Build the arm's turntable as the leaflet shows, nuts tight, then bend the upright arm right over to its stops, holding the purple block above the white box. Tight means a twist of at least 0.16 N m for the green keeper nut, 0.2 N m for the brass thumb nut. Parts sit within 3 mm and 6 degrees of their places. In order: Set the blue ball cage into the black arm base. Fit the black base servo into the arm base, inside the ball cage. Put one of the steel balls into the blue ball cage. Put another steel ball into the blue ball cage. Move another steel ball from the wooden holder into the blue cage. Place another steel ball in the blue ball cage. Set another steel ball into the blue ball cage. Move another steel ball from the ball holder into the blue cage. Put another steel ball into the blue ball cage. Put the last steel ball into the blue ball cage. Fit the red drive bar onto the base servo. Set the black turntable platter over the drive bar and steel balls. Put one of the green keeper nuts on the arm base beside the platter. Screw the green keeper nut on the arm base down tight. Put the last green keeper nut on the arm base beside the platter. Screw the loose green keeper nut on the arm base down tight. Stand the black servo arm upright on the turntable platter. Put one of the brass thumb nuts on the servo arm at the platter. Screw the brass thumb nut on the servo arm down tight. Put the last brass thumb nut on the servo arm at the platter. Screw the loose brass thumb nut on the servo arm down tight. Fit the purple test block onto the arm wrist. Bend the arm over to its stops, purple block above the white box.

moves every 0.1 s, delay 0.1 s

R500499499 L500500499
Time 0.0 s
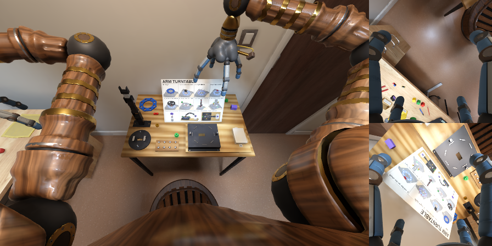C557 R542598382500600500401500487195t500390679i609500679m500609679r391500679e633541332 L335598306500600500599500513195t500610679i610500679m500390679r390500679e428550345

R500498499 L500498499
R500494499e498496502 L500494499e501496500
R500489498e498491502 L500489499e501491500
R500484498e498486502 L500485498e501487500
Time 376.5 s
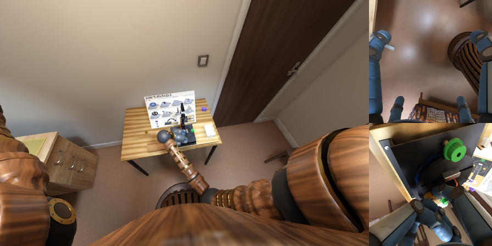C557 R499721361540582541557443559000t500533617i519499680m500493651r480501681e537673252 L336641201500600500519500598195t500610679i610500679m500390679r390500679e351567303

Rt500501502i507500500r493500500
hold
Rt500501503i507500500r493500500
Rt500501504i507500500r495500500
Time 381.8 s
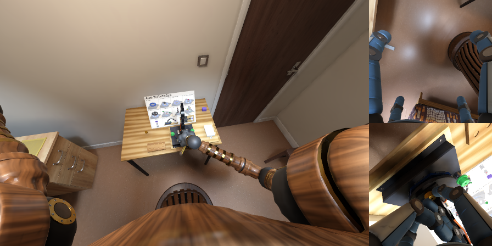C557 R500721361486582555481443580000t500533617i519500681m500493651r480502682e603664275 L336642201500600500519500598195t500610679i610500679m500390679r390500679e351567303

R497500499501534499500e447521493
R497500499500532500500
R498500499500531500500
R498500500501527499500
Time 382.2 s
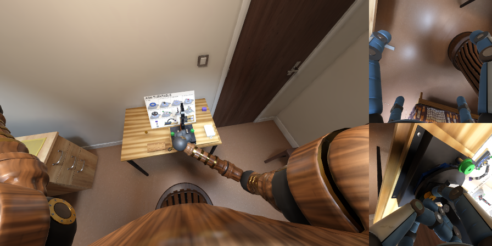C557 R500721361513582555521443580000t500533617i519499681m500493651r480502682e580672269 L336641201500600500519500598195t500610679i610500679m500390679r390500679e351567302

R498500500501523499500e445509481
R499500500500521499500
R499500500500520499500
R499500499501519500500
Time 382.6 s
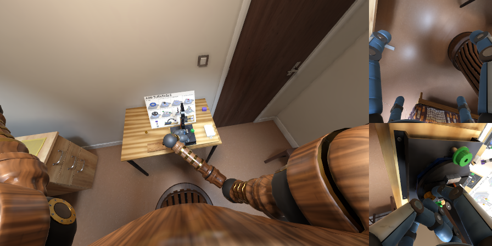C557 R499721361529582549542443571000t500533616i518499681m500493651r480501682e563675263 L336641201500600500519500598195t500610679i610500679m500390679r390500679e351567302

R500500499501518500500e438495472
R500500499501514499500
R500500498500507499500
hold
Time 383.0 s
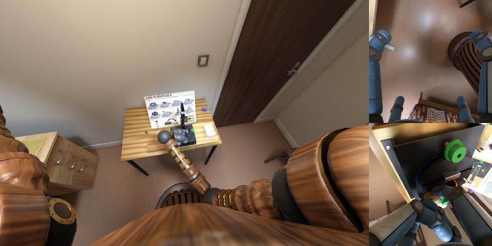C557 R499721361539582541557443560000t500533617i518500681m500493651r480502682e539674252 L336642201500600500519500598195t500610679i610500679m500390679r390500679e352567303

R503500500501501500500
hold
R501500499
Rt500501505i507500500r493500501
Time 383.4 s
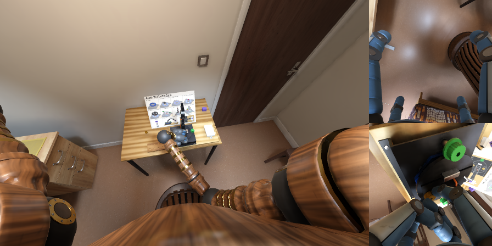C557 R499721361540582541557443558000t500533616i518499681m500493651r480501682e537673252 L336641201500600500519500598195t500610679i610500679m500390679r390500679e351567303

Rr493500500
Ri507500500r493500500
Rt500501502i507500500r494500500
Rr496499499
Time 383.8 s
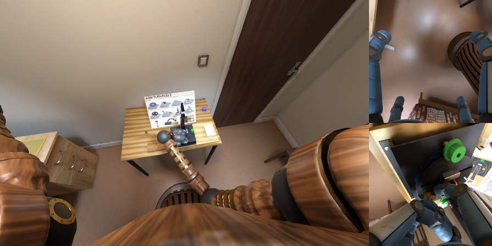C557 R499721361540582541557443558000t500533617i526499681m500493651r472501682e537673252 L336641201500600500519500598195t500610679i610500679m500390679r390500679e351567302

Ri504500499
Rt500501503r499499498
Rt500501504i501501499
Rt500501505
Rr500500499
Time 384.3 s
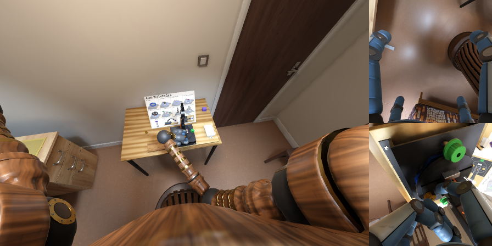C557 R499721361540582541557443558000t500533616i529500679m500493651r470500680e537673252 L336641201500600500519500598195t500610679i610500679m500390679r390500679e351567302

hold
hold
R502500498500493500500t500501502
R503500498500486500500
R504499499500484500500
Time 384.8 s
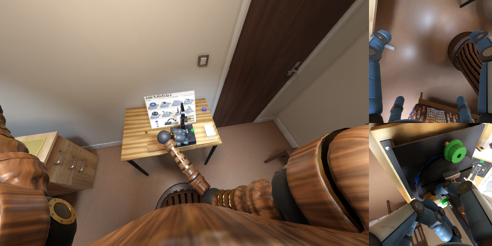C557 R499721361538582543555443561000t500533617i529500679m500493651r471500679e541674253 L336642201500600500519500598195t500610679i610500679m500390679r390500679e352567303

R504499499500482500500t500501503e557501530
R504500498499480500500t500501504e553497524
R504501497499479501500t500501505e547495515
R502500497499479501500e540495508
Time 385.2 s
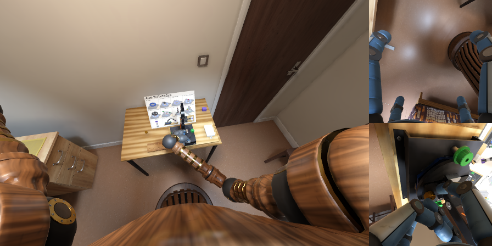C557 R499721361526581552536442573000t500533616i529500679m500493651r471500679e566675265 L336641201500600500519500598195t500610679i610500679m500390679r390500679e351567302

R504500498499477500500e539494506
R504500498499472501500e549488511
R505500499499469501500t500501502e555484513
R506499499499466501500e550484505
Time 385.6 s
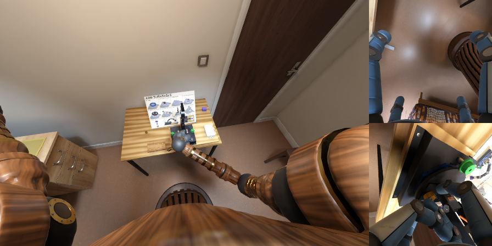C557 R500721361506581558508442581000t500533617i529500679m500493652r471500679e587671269 L336642201500600500519500598195t500610679i610500679m500390679r390500679e351567302

R506499500499463501500e551480506
R506500500500462501500t500501503e555471521
R505500501500462501500t500501504e554463536
R504499502499463501500t500501505e548458543
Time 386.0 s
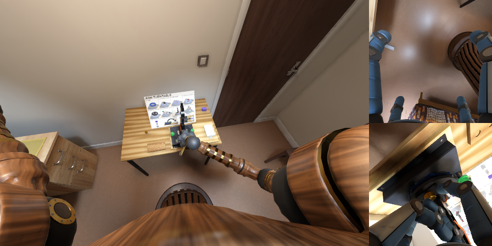C557 R500721360477582553465443574000t500533617i529500679m500493651r471500679e609662274 L336641201500600500519500598195t500610679i610500679m500390679r390500679e351567302

R504499502499465501500e537462539
R504499503499468501500e529461540
R503498503500473502500
R502497502500484502500t500501502
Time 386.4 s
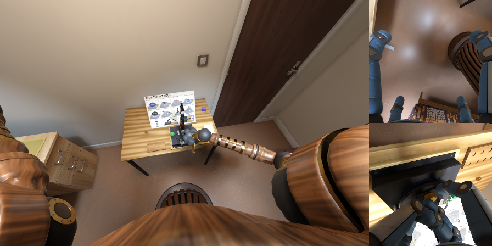C557 R501722361453582532431443544000t500533617i529500679m500494652r471500679e627642295 L336641201500600500519500598195t500610679i610500679m500390679r390500679e350567302

R501498500499494501500
R501499499
Rt500501503
Rt500501504i493500500r507500500
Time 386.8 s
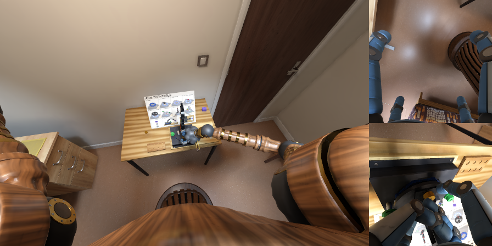C557 R501721361449582526427443538000t500533617i529500679m500493651r471500679e628638299 L336642201500600500519500598195t500610679i610500679m500390679r390500679e350567302

Rt500501505
Ri493500500r507500500
Ri493500500r507500500
Ri492500499r507500500
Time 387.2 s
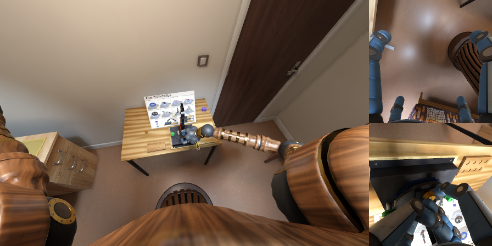C557 R501721361449582526427443538000t500533617i523500680m500493651r477500679e628638299 L336642201500600500519500598195t500610679i610500679m500390679r390500679e350567302

Rt500501502i491500498r507499500
Ri490499496r507499499
Ri488499495r509499498
Rt500501503
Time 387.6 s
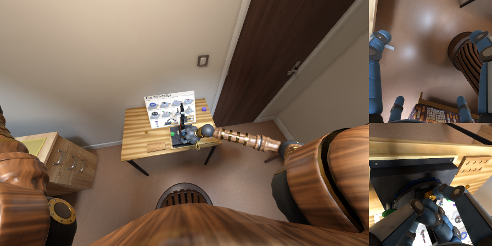C557 R501721361449582526427443538000t500533617i519500681m500493651r479500681e628638299 L336642201500600500519500598195t500610679i610500679m500390679r390500679e350567302

Rt500501504i489500495r510499496
Rt500501505i490500495
hold
hold
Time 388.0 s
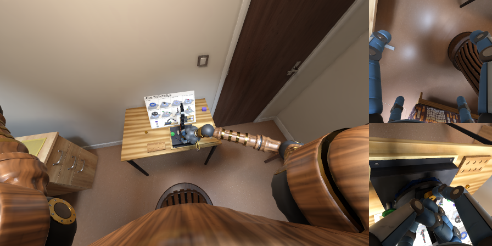C557 R501721361449582526427443538000t500534617i519500681m500493651r480500682e628638299 L336642201500600500519500598195t500610679i610500679m500390679r390500679e350567302

R500500498500508500500
R500501497500517500500
R499501496500524500500e480537460
R498500496500530500500e470541456
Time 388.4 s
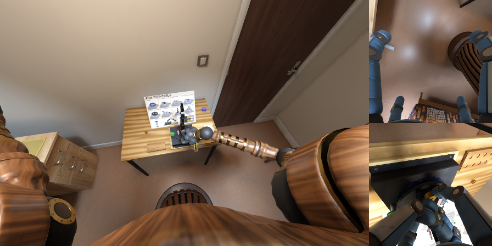C557 R501721360454582534435443549000t500533617i519499680m500494652r480502682e626644292 L336642201500600500519500598195t500610679i610500679m500390679r390500679e350567302

R497500497501534500500
R497500498501537499500
R496500498500539499500e448532477
R496500499500541499500e450521501
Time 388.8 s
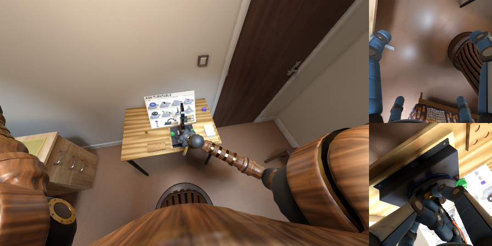C557 R500721361480582554473443577000t500534617i518499680m500494652r479503682e605664272 L336641201500600500519500598195t500610679i610500679m500390679r390500679e351567303

R496500499500541499500e447519507
R497500500501538499500e440521493
R497500500501534499500
R498499499501529500500
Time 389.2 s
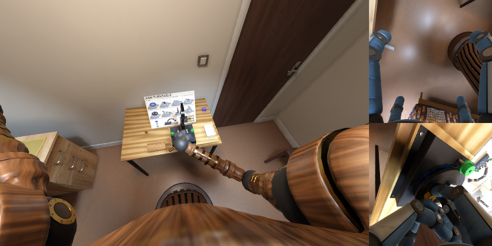C557 R500721361512582556518443580000t500533617i518498680m500494652r479502682e582672269 L336641201500600500519500598195t500610679i610500679m500390679r390500679e351567302

R498499499500524500500
R499500500500520499500e450506484
R499500500501519499500
R500500499501519500500
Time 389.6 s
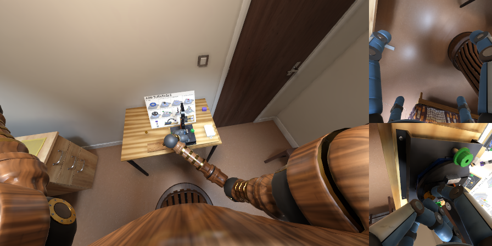C557 R499721361529582549542443571000t500534617i518498680m500494652r479502682e560675262 L336641201500600500519500598195t500610679i610500679m500390679r390500679e351567302

R500500499500518500500
R499500499500517499500
R500500499501511499500
hold
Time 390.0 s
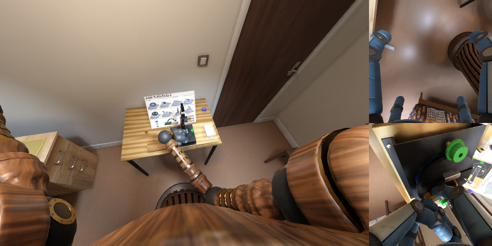C557 R499721361539582541557443560000t500533617i518499680m500494652r479502682e541674253 L336642201500600500519500598195t500610679i610500679m500390679r390500679e351567303

R503500500501501500500
hold
Rt500501503i496501498r505498498
Ri507500500m500492493r493500500
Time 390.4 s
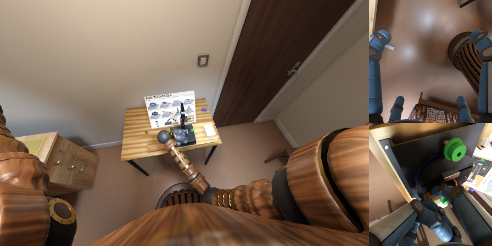C557 R499721361540582541557443559000t500533617i518498680m500494652r479502682e538674252 L336641201500600500519500598195t500610679i610500679m500390679r390500679e351567303

Rt500501504
Rt500501505i507501500r493500500
R501499499i507501500r495499500
Ri506501500r496499499
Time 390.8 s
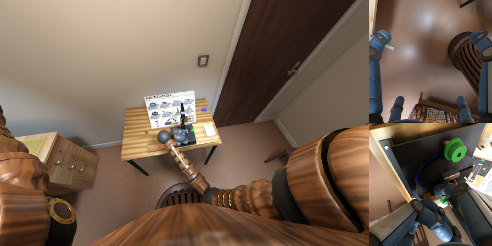C557 R499721361540582541557443558000t500533617i526499680m500494652r472502682e538674252 L336641201500600500519500598195t500610679i610500679m500390679r390500679e351567302

Rt500500502r497498499
Ri502501500m500492493r498499498
Rr500499498
Rt500501503m500492493
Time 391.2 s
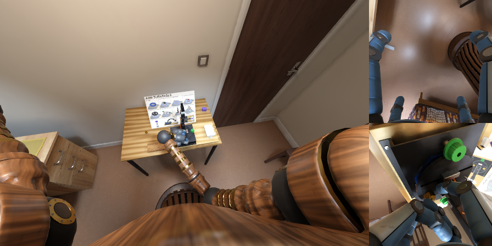C557 R499721361540582541557443558000t500533616i530500679m500493651r470500679e538674252 L336641201500600500519500598195t500610679i610500679m500390679r390500679e351567302

Rt500501504i500500499
Rt500501505
Rt500501505
hold
R502500499500496500500t500501505
R502500498500489500500t500501502
R503499499500484500500
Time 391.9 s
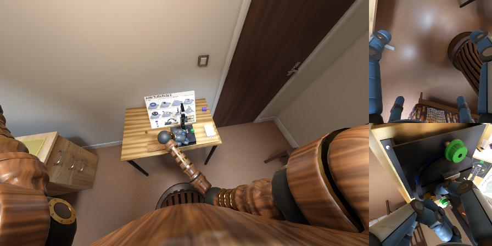C557 R500721361537582544553442563000t500533617i530500679m500493651r470500679e546675255 L336642201500600500519500598195t500610679i610500679m500390679r390500679e352567303

R504499499500482500500e558502528
R505499499500480500500t500501503e557499527
R505500498499479501500t500501504e550496518
R503500497499479501500t500501505e541495509
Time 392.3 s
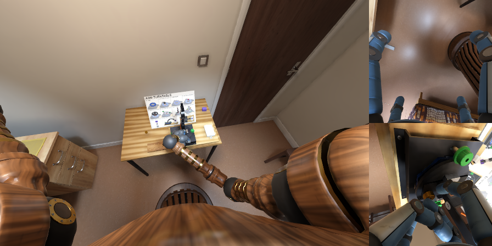C557 R499721361525581553535441573000t500533616i530500679m500493651r470500679e565675264 L336641201500600500519500598195t500610679i610500679m500390679r390500679e351567302

R503500497499478500500e538494504
R504500498499473500500
R505500499499469501500e558483517
R506500499499467501500t500501502e554482510
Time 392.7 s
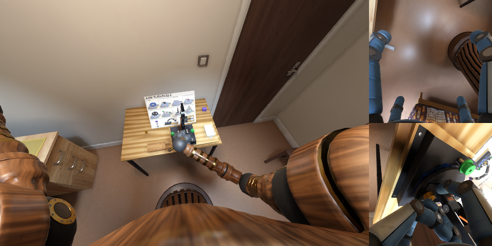C557 R500721361501582558500442582000t500533617i530500679m500493651r470500679e592670271 L336642201501600500519500598195t500610679i610500679m500390679r390500679e351567303

R507499500499464501500e549482502
R506499500500462501500e552476511
R505500500500462501500t500501503e553467529
R505500501499463501500t500501504e550459542
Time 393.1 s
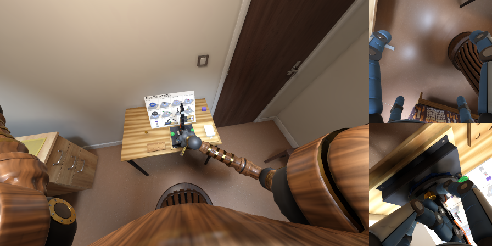C557 R500721360471582550457443570000t500533617i530500679m500493651r470500679e613659277 L336641201500600500519500598195t500610679i610500679m500390679r390500679e351567303

R505499503499464501500t500501505e539461539
R504498504500467501500e530462538
R503498503500472501500e524459546
R502498501499482501500
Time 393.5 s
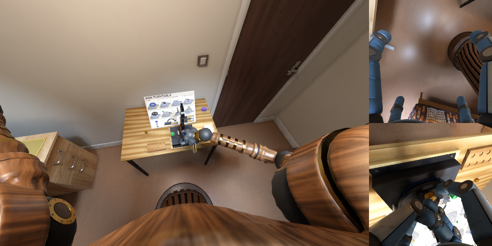C557 R501722360453582533432443545000t500533617i530500679m500493651r470500679e624647289 L336641201500600500519500598195t500610679i610500679m500390679r390500679e350567302

R502498501t500501502
R501499500500498501500m500492494
R501499499
Rt500501503i493500500m500492493r508500500
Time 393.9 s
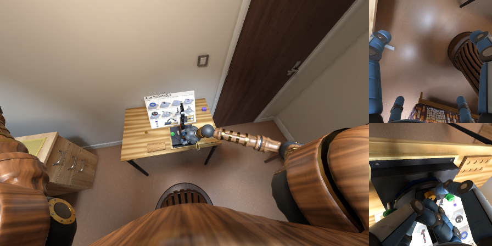C557 R501721361449582527427443538000t500533617i530500679m500493652r470500679e628638299 L336641201500600500519500598195t500610679i610500679m500390679r390500679e350567302

Rt500501504r507500500
Rt500501505i493500500r507500500
Ri493500500r507500500
Ri493500500r507500499
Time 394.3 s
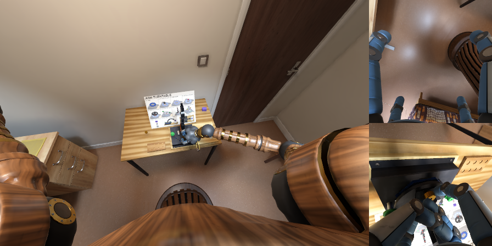C557 R501721361449582527427443538000t500533617i522500679m500493651r478500680e628638299 L336641201500600500519500598195t500610679i610500679m500390679r390500679e350567302

Ri493500499r509500498
Rt500501502i493500499r509500497
R501500499i492500498r510499497
Ri491500497r510499496
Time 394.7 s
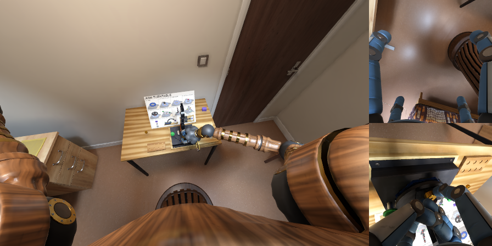C557 R501721361449582527427443538000t500533617i520500681m500493652r480500681e628638299 L336641201500600500519500598195t500610679i610500679m500390679r390500679e350567302

Rt500501503i490500496r510499496
Rt500501504i490499496
Rt500501505
hold
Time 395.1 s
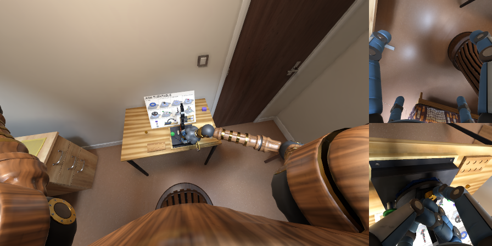C557 R501721361449582527427443538000t500533617i520501681m500493651r480500681e628638299 L336641201500600500519500598195t500610679i610500679m500390679r390500679e350567302

hold
R501501498500505500500
R500501497500513500500
R499500496500521500500e483532464
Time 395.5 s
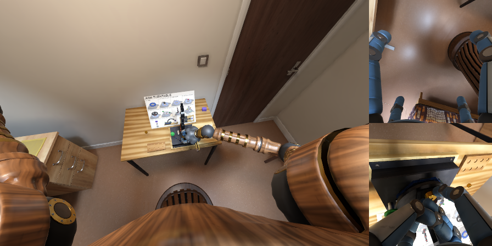C557 R501721360452582531431443544000t500533617i520501681m500494652r480501681e627643293 L336641201500600500519500598195t500610679i610500679m500390679r390500679e350567302

R498500496500528500500e473539457
R498501497500532500500
R497501498500535500500
R496500499500538499500e447537467
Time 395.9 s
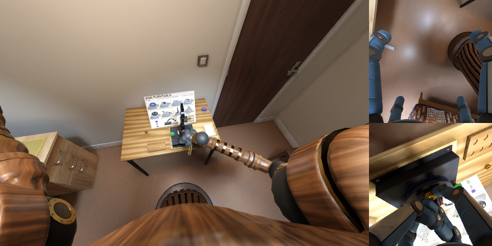C557 R501721360469582548458443570000t500533617i519500681m500494652r480502681e613660275 L336641201500600500519500598195t500610679i610500679m500390679r390500679e350567302

R495500499500541499500e448527491
R496500499500543499500e448520507
R496500500501539499500e442520499
R497500500501534499500
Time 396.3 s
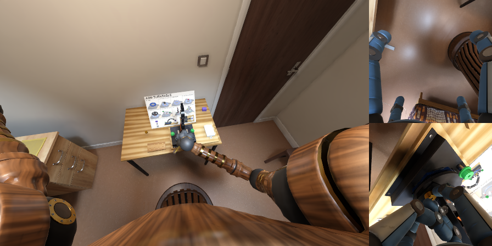C557 R500721360502582557504443582000t500533617i519499681m500494652r480501682e591669272 L336641201500600500519500598195t500610679i610500679m500390679r390500679e351567302

R498500500500532499500
R498500500500528499500
R498500500501523499500
R499500500501522500500
